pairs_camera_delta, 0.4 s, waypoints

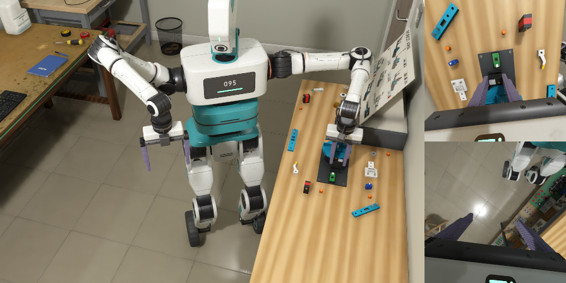R -156 77 1492, 4 74 67, 98 -16 12, 128. L 503 78 1682, 4 74 67, -96 -17 24, 39. Base. Camera 2110, -4 -74 -67

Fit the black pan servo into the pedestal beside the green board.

R: position x=+0 y=+0 z=+0 | L: position x=+0 y=+3 z=+2 rotation rx=+0.0 ry=+0.0 rz=+0.1 grip=-10 | base forward=+0 left=+0 turn_left=+0.0
